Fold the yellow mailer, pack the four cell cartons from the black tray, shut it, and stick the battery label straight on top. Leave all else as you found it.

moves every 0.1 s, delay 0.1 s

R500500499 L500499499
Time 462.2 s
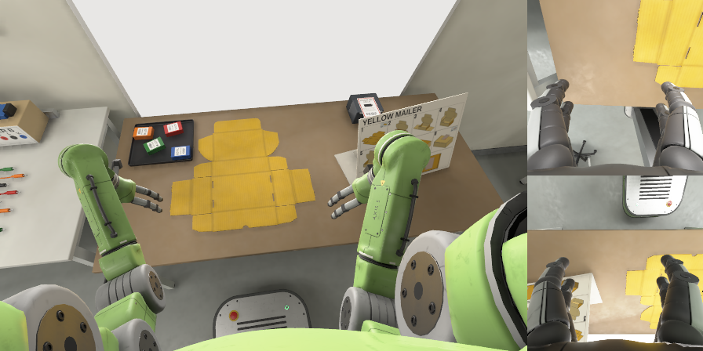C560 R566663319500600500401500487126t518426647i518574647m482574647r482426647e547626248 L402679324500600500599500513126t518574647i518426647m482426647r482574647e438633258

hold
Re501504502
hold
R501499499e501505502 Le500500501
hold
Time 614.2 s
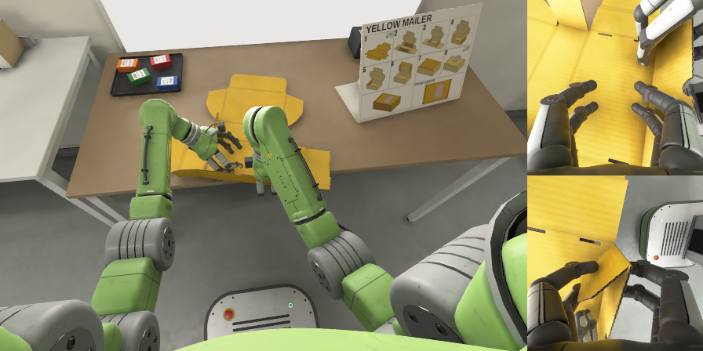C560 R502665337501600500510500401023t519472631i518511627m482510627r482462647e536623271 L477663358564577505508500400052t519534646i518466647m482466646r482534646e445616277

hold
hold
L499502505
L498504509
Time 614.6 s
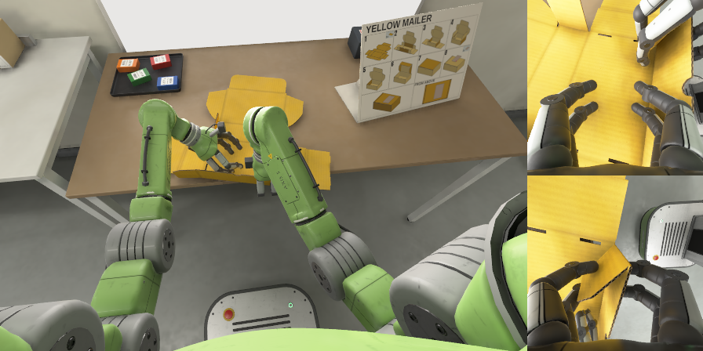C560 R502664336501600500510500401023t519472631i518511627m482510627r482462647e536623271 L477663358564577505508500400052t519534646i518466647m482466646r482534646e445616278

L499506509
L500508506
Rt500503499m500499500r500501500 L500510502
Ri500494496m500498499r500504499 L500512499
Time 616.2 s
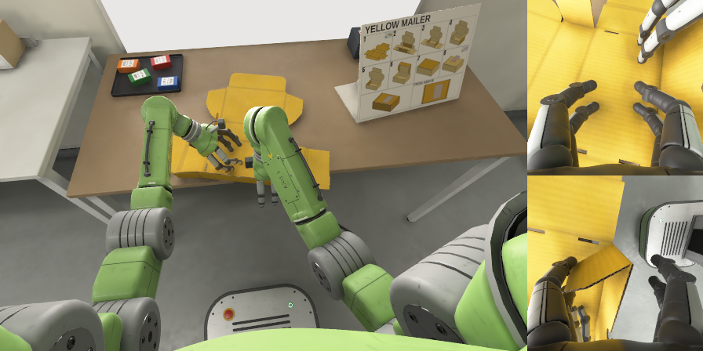C560 R501664337500600500510500401120t518431648i518568648m482570648r482429647e536623273 L476665363564577505508500400052t519534646i518466647m482468646r482537647e444615284

hold
Rt500496499 Lr500490500
Rt500499500 Lm500490502r500489500
Lm500489502
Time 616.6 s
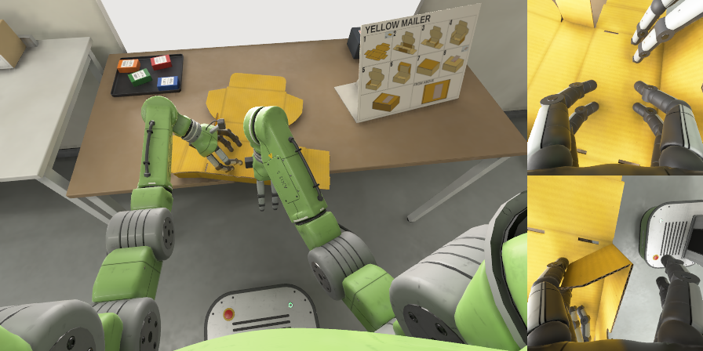C560 R501664337500600500510500401126t518425646i518574646m482573647r482426646e536623273 L476665363564577505508500400052t519534646i518466647m482467646r482536647e444615284

hold
R499498501t500501500
R498487500 Lm500489502r500488500
R497474499501500500500t500504500i500497500m500497500r500503500 Lm500488502
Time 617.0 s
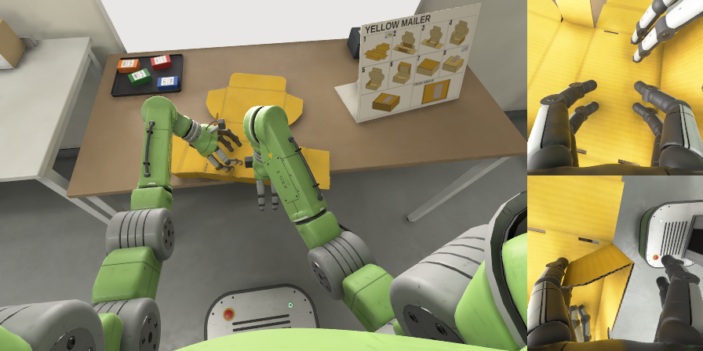C560 R501663337500600500510500400126t518425646i518574646m482573647r482426646e536623273 L476665363564577505508500400052t519534646i518466647m482467646r482536647e444615284

R500468495507501500500t500505502i500493502m500493502r500507502
R505469490513501500500t500514504i500479505m500480505r500521505
R511483485517502499500t500501500i500499500m500499500r500501500 Lm500487501r500487499
R515497482518502499500t500503498i500499498m500499498r500501498
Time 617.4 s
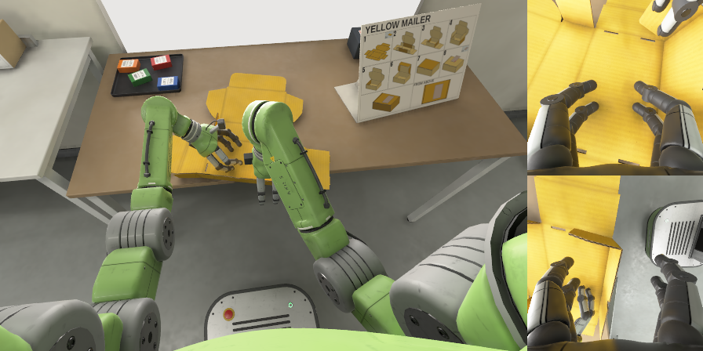C560 R502650334500599514509514401110t518435649i518562650m482562650r482439650e537619268 L476665363564577505508500400052t519534646i518466647m482467647r482536647e444615284

R517505481517502499500t500505498i500498497m500498497r500502497
R517506482517502500500t500509499i500493498m500493498r500507498 Lm500487501
R517507483517502500500t500510499i500491499m500491499r500509499 Lr500487499
R516507484518502499500t500509500i500489500m500490500r500511500
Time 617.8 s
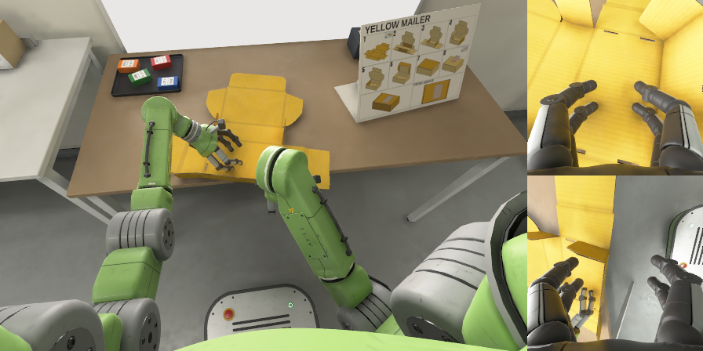C560 R510651326501591542505542410098t518443647i518557647m482557647r482443647e551630246 L476665363564577505508500400052t519534646i518466647m482466646r482535647e444615284

R518509490518502499500t500507500i500495500m500496500r500505500
R519512495517502500500t500505500i500495500m500494500r500505500
R520513498517502500500t500505500i500496500r500505500
R520513498517502500500t500506500i500493500m500494500e540487471 Le500506498
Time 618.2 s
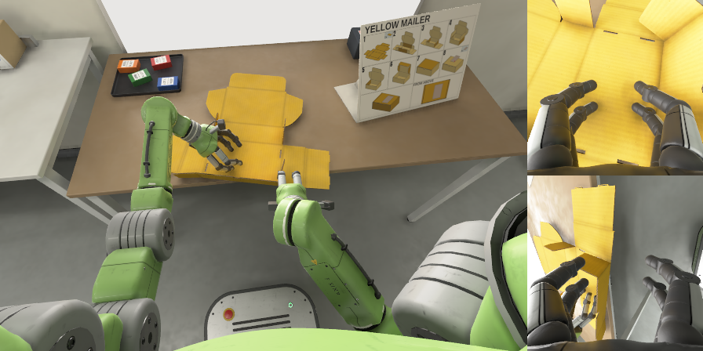C560 R517654323503579562503562421084t518450647i518550647m482550647r482450647e563632234 L476665363564577505508500400052t519534646i518466647m482466646r482535647e444615284

R519513498518502499500t500508500i500495500m500495500r500505500
R519513498518502500500t500508500i500494500m500493500r500505500e538490483 Lm500488502
R519513498518502500500t500506500i500495500m500495500r500505500
R520513499518502500500i500495500m500495500r500505500 Lm500488502
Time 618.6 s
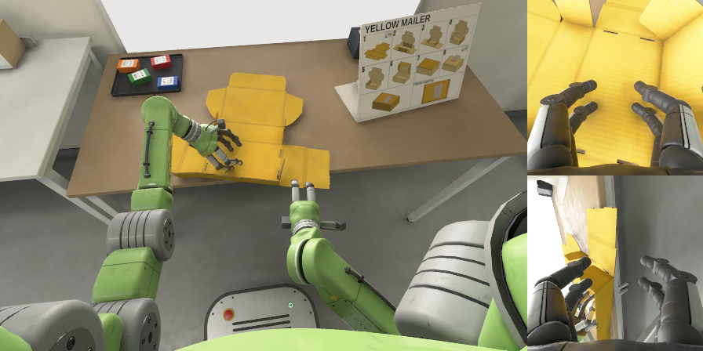C560 R527658321506558581501582442066t518460647i518543647m482543647r482457647e583625223 L476664363564577505508500400052t519534646i518466647m482465646r482534647e444616284

R518514503518502500500t500503500i500495500m500495500r500505500
R516516506517502500500t500504500i500495500m500495500r500505500
R515517508517503500500i500495500m500495500r500505500
R515518508518503500500t500505499i500493499m500493499r500507499 Lr500490499
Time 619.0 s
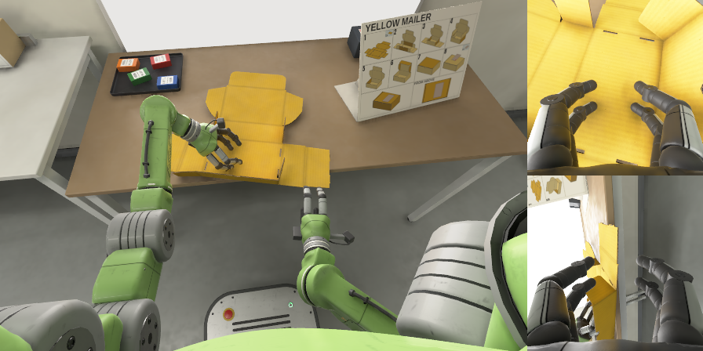C560 R534663322508538592500592462058t518464647i518538647m482538647r482462647e589623221 L476664363564577506508500400052t519534646i518466647m482464647r482533646e444616284

R515517509518502500500t500516496i500477495m500477495r500523495 Lm500490501
R515516510517502500500t500503500i500496500m500496500r500503500
R514514514518502500500t500504500i500495500m500495500r500505500 Lr500491500
R511512517517502500500t500494502i500508502m500508502r500493502
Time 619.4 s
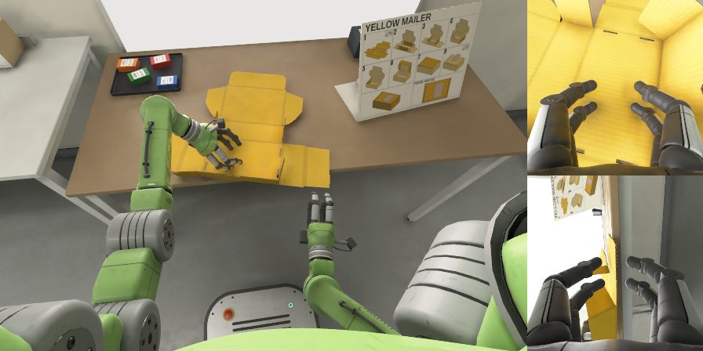C560 R540669326511513599499599487036t518473645i518525645m482525645r482474645e585626218 L476664363564577506508501400052t519534646i518466647m482464647r482533646e444616284

R506508513510501500500 Lm500491501r500492500
hold
R500501502 Lr500492500
Lr500493500
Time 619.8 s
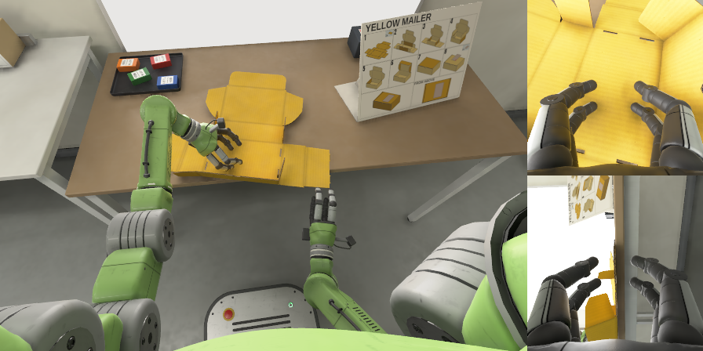C560 R543671330512500599499600500046t518469647i518531646m482531646r482470646e574631215 L476664363564577505508500400052t519534646i518466647m482465647r482533647e444616284

R499500503t500503500i500497500m500497500r500502500 Lm500491502
R500501508t500505499i500494499m500494499r500506499 Lm500492502
R501501514t500513496i500481495m500481495r500519495
R501502517t500503500i500497500m500497500r500503500 Lr500493500
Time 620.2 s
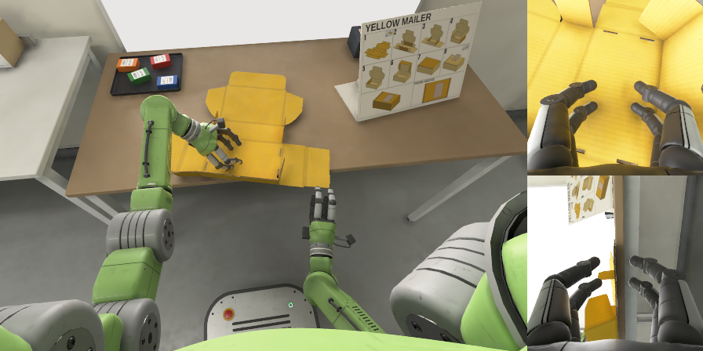C560 R543671332512500599499600500032t518475645i518523645m482523645r482477645e570631214 L476664363564577506508500400052t519534646i518466647m482465647r482533647e444616284

R500502518500500499500t500504500i500495500m500495500r500505500 Lr500494500
R500502518t500513496i500483494m500483494r500517494 Lm500492501
R500501516t500502501i500500501m500500501r500500501
R499501511t500507498i500490497m500490497r500510497
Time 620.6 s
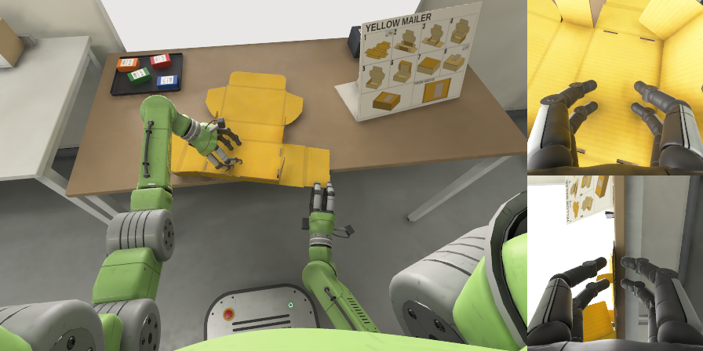C560 R543671338512500599500600500011t518485643i518512642m482512642r482488642e564634215 L476664363564577506508501400052t519534646i518466647m482465647r482534647e444616284

Rt500493503i500510504m500510504r500490504 Lr500494500
Rt500495502
Rt500498502i500504503m500504503r500496503
Rt500503501i500498501m500498501r500502501
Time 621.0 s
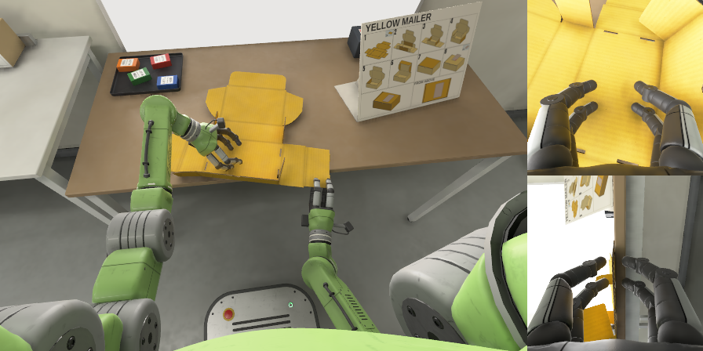C560 R543671340512500599500600500023t518480646i518519646m482519646r482481646e563634216 L476664363564577506508501400052t519534646i518466647m482465647r482534646e444616284

Rt500504500
Rt500503499i500496499m500496499r500504499 Lr500495500
Rt500512495i500482493m500482493r500518493 Lm500492501
Rt500503499i500495498m500495498r500505498
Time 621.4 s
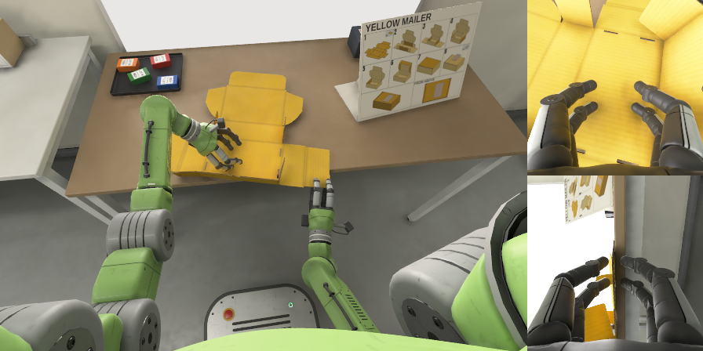C560 R543671340512500599500600500014t518485646i518514646m482514646r482486646e563634216 L476664363564577506508501400052t519534646i518466647m482465647r482534646e444616284

Rt500509496i500487494m500487494r500513494
R500501501t500495503i500508504m500508504r500494503
Ri500507504m500507504r500495503
Rt500507498i500490496m500489496r500513495
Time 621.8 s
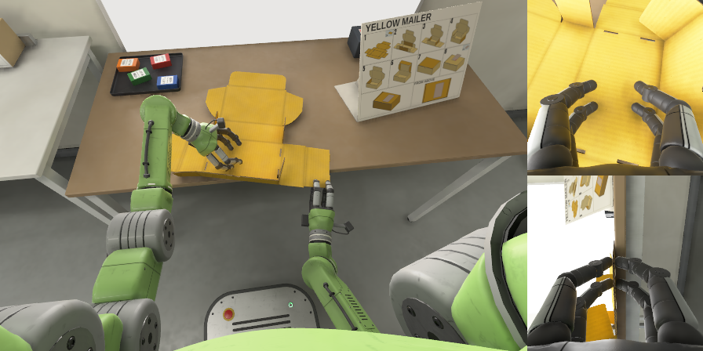C560 R543671339512500599500600500008t518487646i518511646m482511646r482488646e563634216 L476664363564577506508501400052t519534646i518466647m482465647r482534646e444616284

Rt500523488i500468481m500468481r500533481 Lr500495501
Rt500530481i500459469m500459469r500541469
Rt500526483i500464473m500464472
hold
Rr500538471
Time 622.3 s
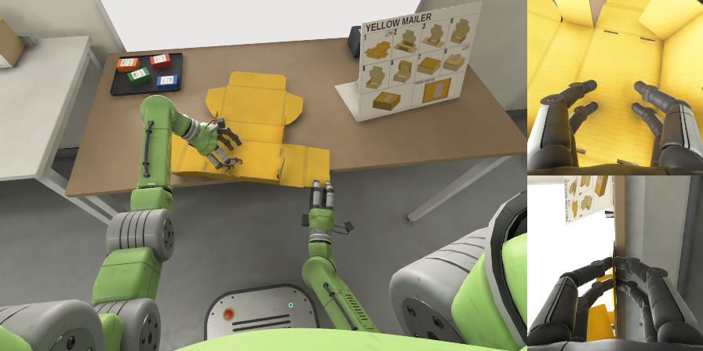C560 R543671340512500599500600500000t518493644i518505643m482505643r482493644e562634216 L476664363564577506508500400052t519534646i518466647m482466647r482534646e444616284

hold
Lr500496501
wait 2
R498498501499500494500
R497495501498500487500
R497493501497500484500
R497493501498500484500
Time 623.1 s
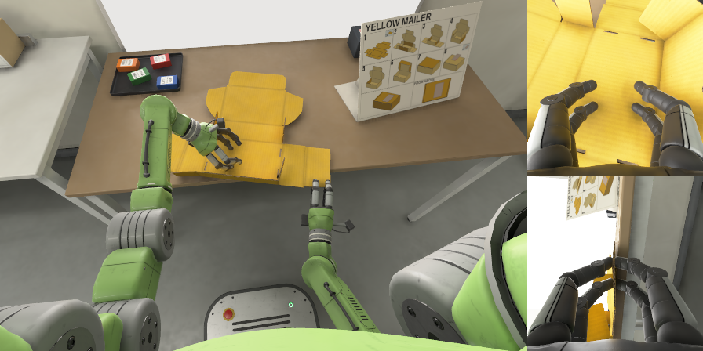C560 R543669340512500599514599498000t518493644i518505643m482505643r482493644e563634215 L476664363564577506508500400052t519534646i518466647m482466647r482534646e444615284

R496493501498500484500
R496494502498500484500
R496494502498499484500
R496494501498499484500
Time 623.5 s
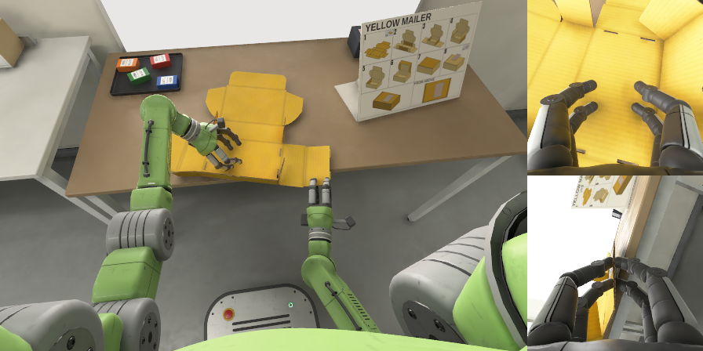C560 R542667340513500599533594496000t518493644i518505643m482505643r482493644e564633215 L476664363564577505508500400052t519534646i518466647m482465647r482534646e444615284

R495494501498500483500
R494494502497500481500 Lr500497501
R494494502497499480500
R493493502497499480500
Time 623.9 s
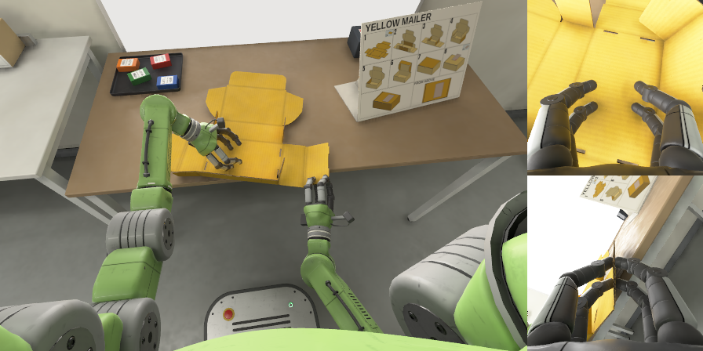C560 R541663340512500599558581493000t518493644i518505643m482505643r482493644e566633216 L476664363564577505508500400052t519534646i518466647m482465647r482534646e444615284

R493494502498500481500
R493494502498500481500
R493495502497500480500
R492495502497500480500
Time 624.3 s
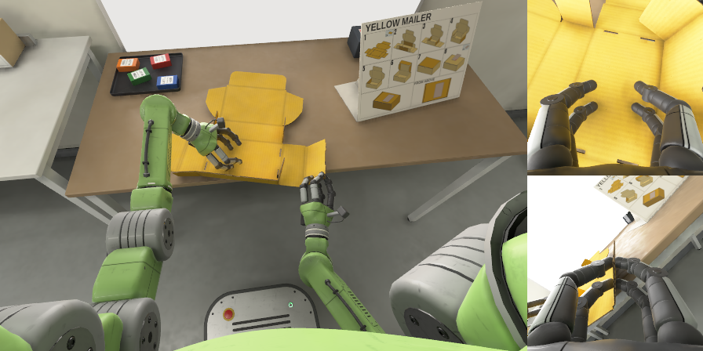C560 R539661340513500599578562490000t518493644i518505643m482505643r482493644e568632217 L476664363564577505508500400052t519534646i518466647m482465647r482534646e444615284

R492496502497499480500
R492496502497499480500 Lr500498501
R491496502498500481500
R491497503498500481500
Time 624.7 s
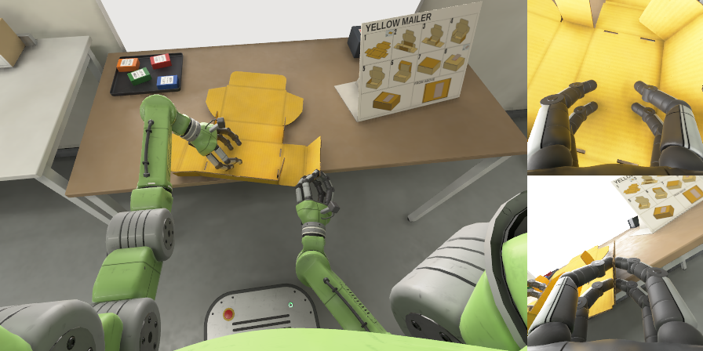C560 R536659340512500599591541489000t518493644i518505643m482505643r482493644e569632218 L476664363564577505508500400052t519534646i518466647m482465647r482534646e444615284

R491498503497500481500
R492499502497500481500 Lr500498502
R492500502498499482500
R492500502498499482500
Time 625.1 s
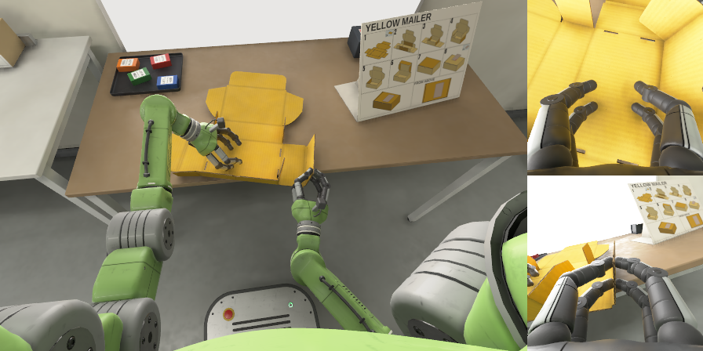C560 R533658341512500599598514488000t518493644i518505643m482505643r482493644e570633222 L476664363564577505508500400052t519534646i518466647m482465647r482534646e444615284

R491500503497500481500 Lm500493501
R491500503497500482500
R492500502498500482500 Lr500499501
R492501502498500482500
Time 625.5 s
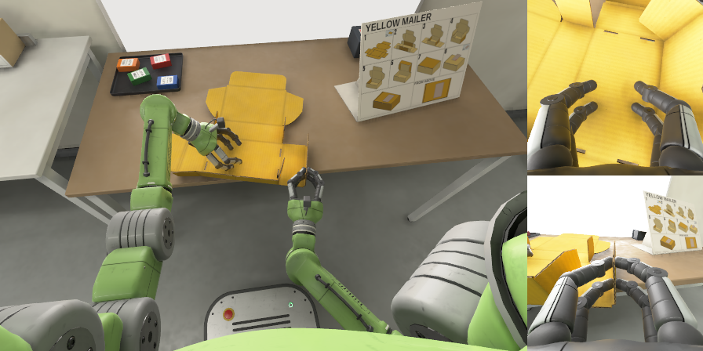C560 R530657341512500599598484488000t518493644i518505643m482505643r482493644e571633225 L476664363564577505508500400052t519534646i518466647m482465647r482534647e444615284

R492503503497500482500
R492504503497500482500
R492504503498500482500
R493503503498500482500
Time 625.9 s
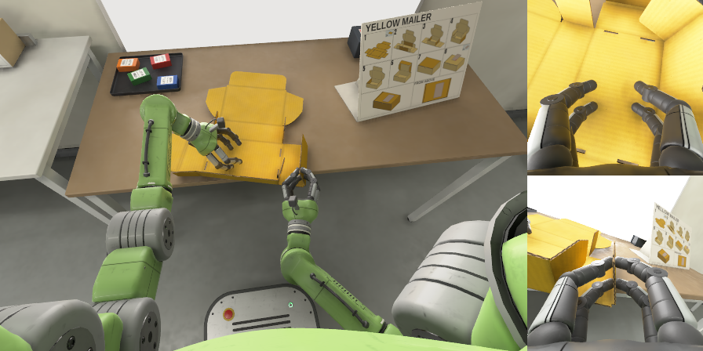C560 R527658342512500599590459489000t518493644i518505643m482505643r482493644e570634228 L476664363564577505508500400052t519534646i518466647m482465647r482534647e444615284

R493503502497500482500
R493504502497500483500
R495504502498500489500 Lr500499501
hold
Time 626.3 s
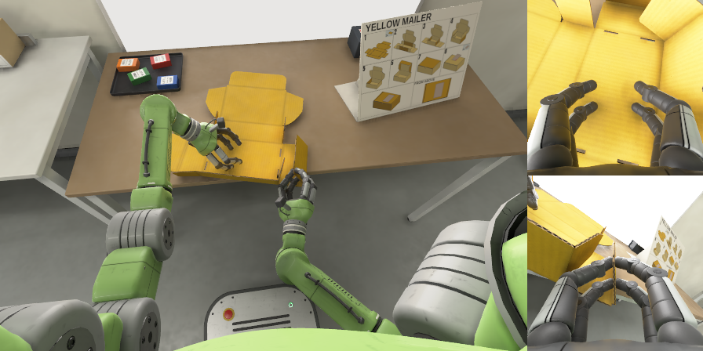C560 R524659342512500599579440490000t518493644i518505643m482505643r482493644e570634230 L476664363564577505508500400052t519534646i518466647m482465647r482534647e444615284

hold
Lm500494501
Lr500500501
R502501501501500505500
R504500500502500511500t500524485
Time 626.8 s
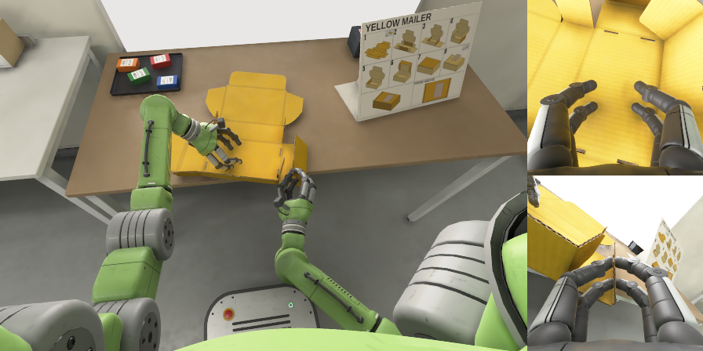C560 R524659342512501599579439490000t518493644i518505643m482505643r482493644e569634231 L476664363564577506508500400052t519534646i518466647m482465647r482534646e444615284

R505499500502500514500r500539470
R505499500502500514500 Lr500499502
R505498499502500514500
R505498499501500514500
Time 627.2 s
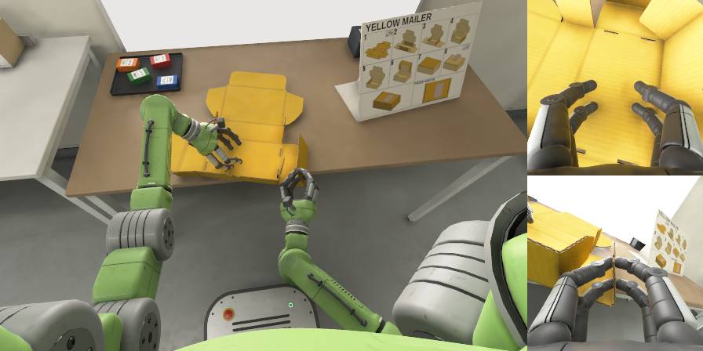C560 R527659341512500599589457489000t518493644i518505643m482505643r482493644e570634228 L476664363564577506508500400052t519534646i518466647m482466646r482535646e444615284

R505498500501500514500
R505497500502501514500
R505496500502501514500
R504494500502500514500
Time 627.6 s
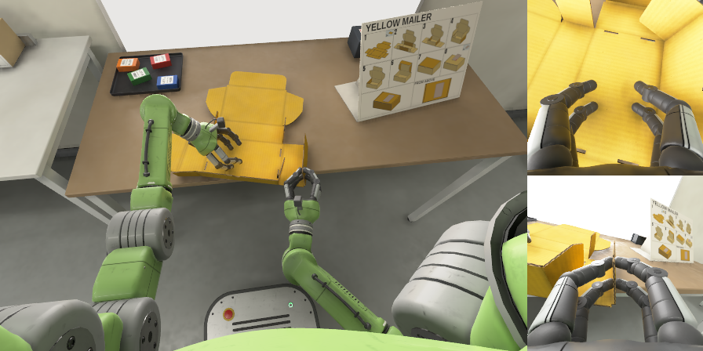C560 R529657341513500599597479488000t518493644i518505643m482505643r482493644e571633226 L476664363564577505508500400052t519534646i518466647m482466646r482535647e444615284

R502488500502500514500
R499482501501500512500
R493481501500500505500
R488484502500500497500
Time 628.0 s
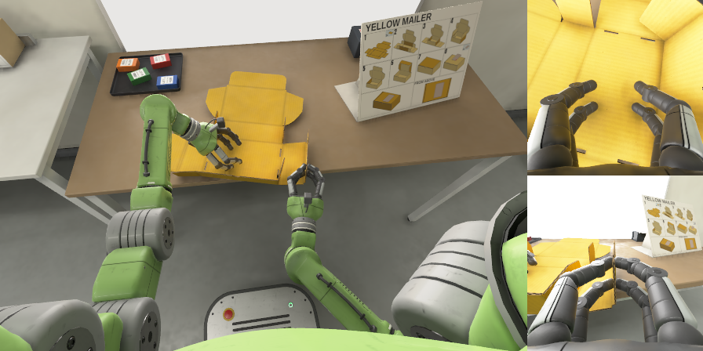C560 R529650341512501599599494488000t518493644i518505643m482505643r482493644e572632225 L476664363564577505508500400052t519534646i518466647m482466646r482535647e444615284

R486487503499500492500
R485488503499500491500
R484490503499500492500
R485492503499500492500
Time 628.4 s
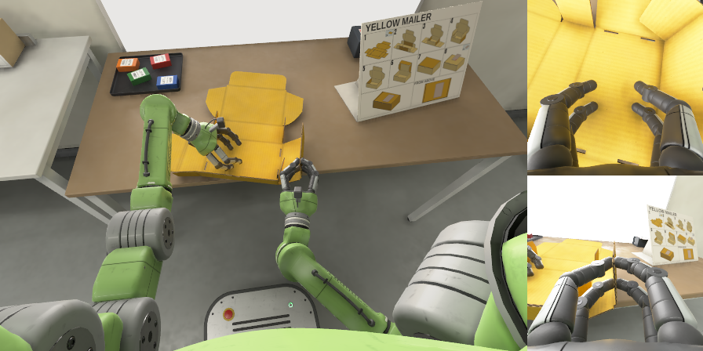C560 R524645342513500599598483488000t518492644i518505643m482506644r482494644e572632229 L476664363564577505508500400052t519534646i518466647m482466646r482534647e444615284

R485493503499500492500
R484493504499500491500
R481495504498500489500
R478497503498500487500
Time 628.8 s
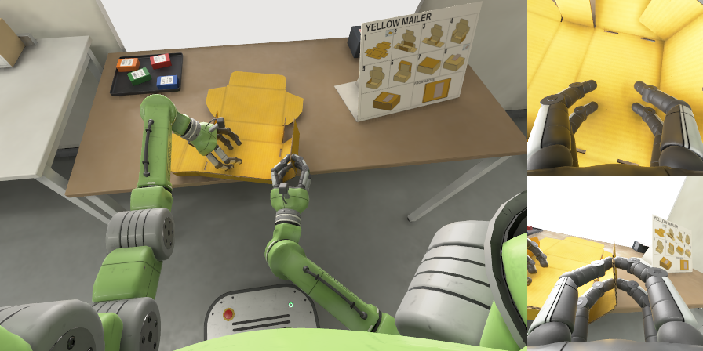C560 R518643343513500599595471488000t518493644i518505643m482506644r482494644e570633232 L476664363564577505508500400052t519534646i518466647m482465647r482534647e444615284

R478499504498500485500i500465474m500462471r500536471
R481500503498500487500 Lm500493502
R494502501499499496500
R509503500500499507500
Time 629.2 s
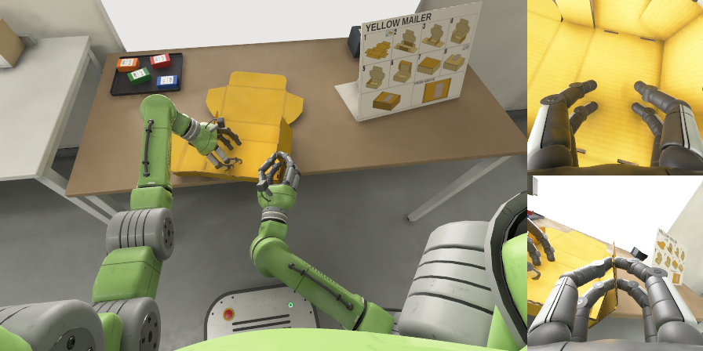C560 R511641343513500599588454488000t518492644i518505643m482507644r482495644e566635238 L476664363564577505508500400052t519534646i518466647m482466647r482534647e444615284

R517505498501500512500 Lm500493501
R518505498501500513500 Lr500499501
R516507498501500511500
R513509498501500508500
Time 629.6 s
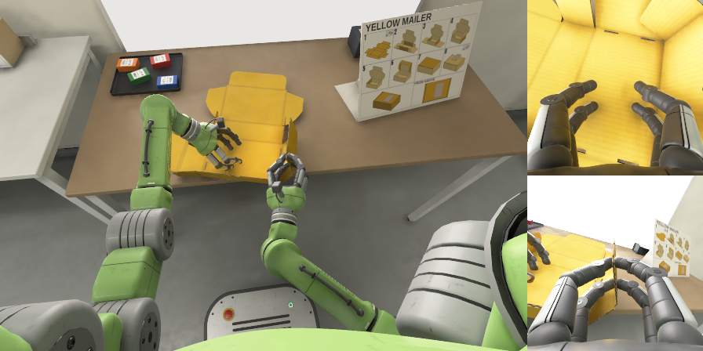C560 R518643342512500599595470488000t518492644i518505643m482506644r482494644e570633233 L476664363564577505508500400052t519534646i518466647m482466647r482535647e444615284

R513510499501500506500
R512509499500500505500
R507506500500500504500
R502503500
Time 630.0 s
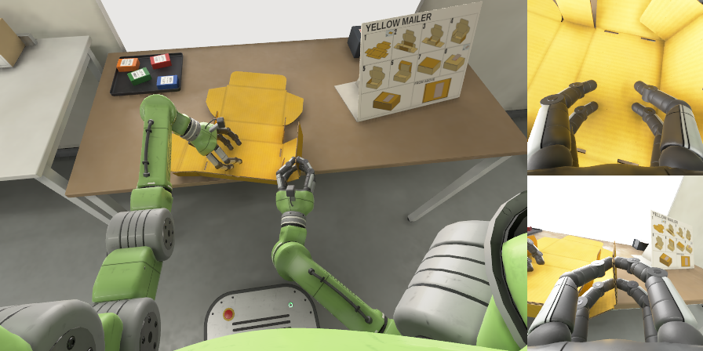C560 R523646342512500599597477488000t518493644i518505643m482506644r482494644e571632230 L476664363564577506508500400052t519534646i518466647m482466647r482535647e444615284

hold
Lr500499501
hold
L501509497
R500501502 L501505498500499500500m500492501
R502501506500497499500 L501504497500496500500
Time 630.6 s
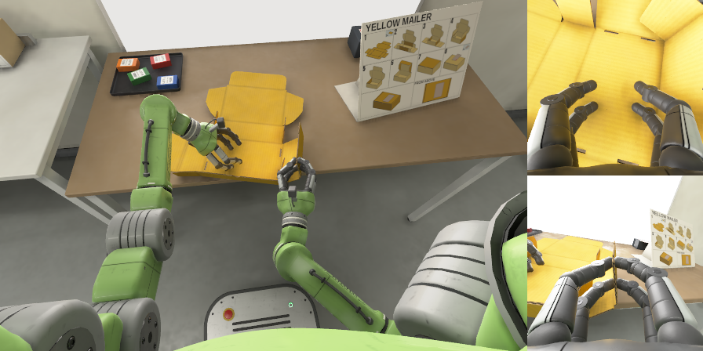C560 R523646342512500599597478488000t518493644i518505643m482506644r482494644e572632229 L476664363564577505508500400052t519534646i518466647m482465647r482534647e444616283

R505500511500493500500 L501504497500493499500
R506500513500491500500 L501505495500492499500m500496500
R506499512500491500500 L500505494499491500500m500499500r500503500
R506499512500491500500 L500505494499491500500m500502499r500505500
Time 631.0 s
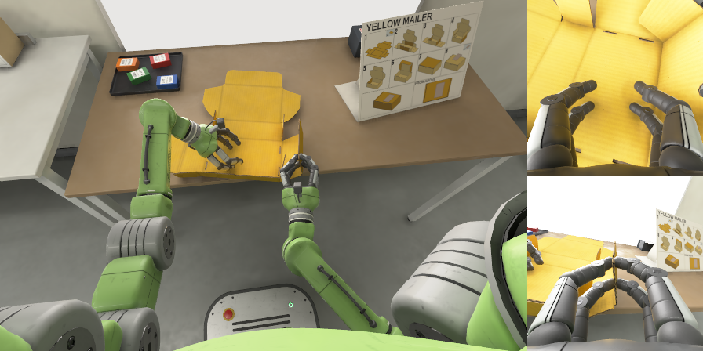C560 R525646346503500600597477497000t518493644i518505643m482506644r482494644e567631221 L476664362563577512518501402052t519534646i518466647m482459647r482530647e445618277

R506499513500490500500 L501504494500491500500m500504500
R504499513501490500500 L501504494499491500500m500505500r500505501
R504500513500491500500 L501504495499491500500m500505500r500505501
R504503513499491500500 L501504495499491500500m500505500r500505501
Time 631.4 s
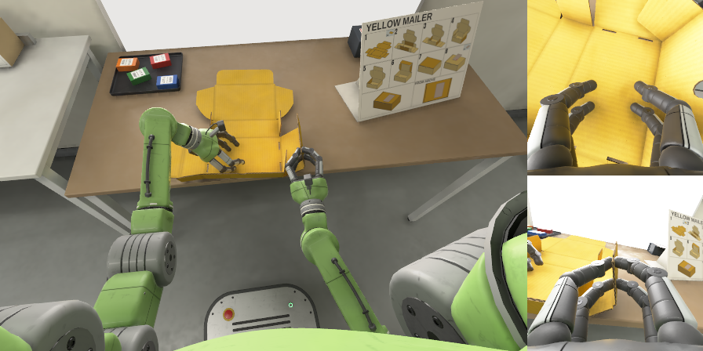C560 R527646351491500600597478509000t518492644i518505643m482506643r482494644e560632218 L477664361561577519529501404052t519534646i518466647m482461647r482533646e446620272

R504502514500491500500 L501504495500491500500m500505500
R502499513500492500500 L501504495500491500500m500504500
R501497511500493500500 L501504495500491500500
L501504496500494500500m500502500
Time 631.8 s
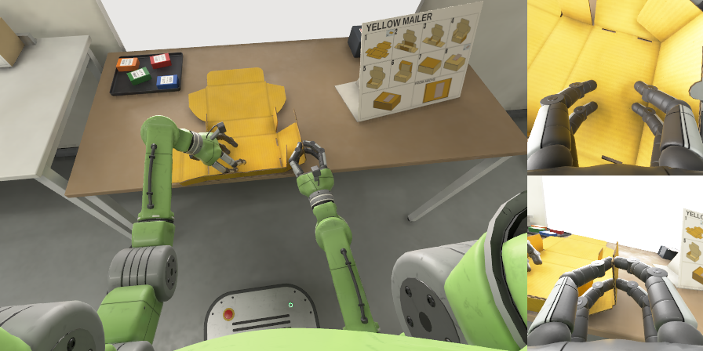C560 R528646356479501598595478520000t518492644i518505643m482506643r482494644e551638219 L477664360558577527541500409052t519534646i518466647m482466647r482535647e447622267

hold
L501504497
hold
Rt500519489i500472482m500470480r500530480
Rt500507497i500490495m500489495r500511495
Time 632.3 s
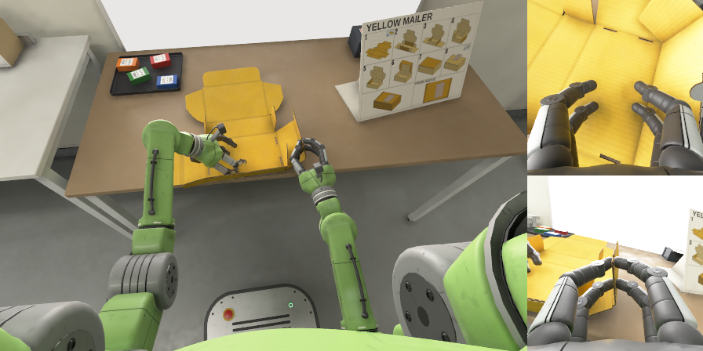C560 R528646357476501597595478523000t518492644i518505643m482506644r482493644e550639220 L477664359557577530546500411052t519534646i518466647m482466647r482534647e447622264

Rt500499500i500500501m500500501r500500501 Lm500500499
Rt500499500i500501500m500501500r500499500
Rt500499499i500501499m500501499r500499499
Rt500499499i500501499m500501499 Lm500499501
Lm500499501
hold
Rt500498500i500503500m500502500r500498500
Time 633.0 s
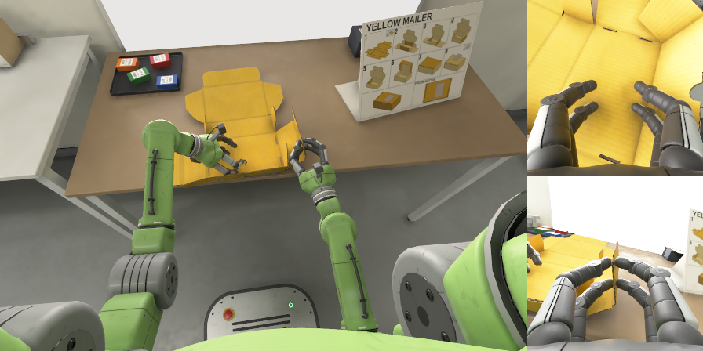C560 R528646357476501597595478524003t518489644i518507643m482509644r482491644e550639220 L477664359557577530546500411052t519534646i518466647m482466646r482534646e447622264

R500499499t500490502i500513502m500512502r500487502
Rt500490502i500514502m500513502r500486502 Lm500499500r500505501
Rt500492502i500511502m500511502
Rt500496501i500506501r500495501
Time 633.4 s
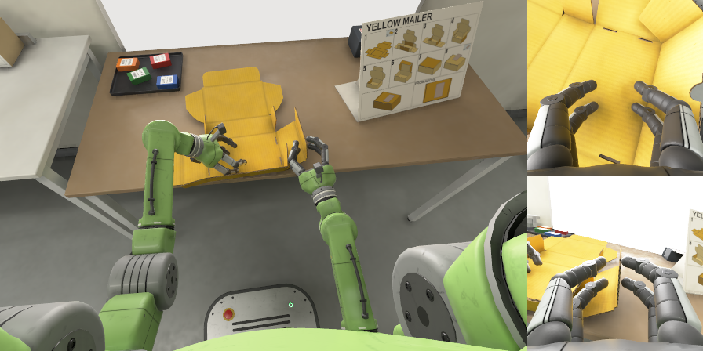C560 R528646357476501597595478524023t518480646i518519645m482519645r482480646e550639220 L477664359557577530546500411052t519534646i518466647m482466646r482534646e447622264

Ri500503501m500503501
Ri500502501
Rt500499500
Rm500501500
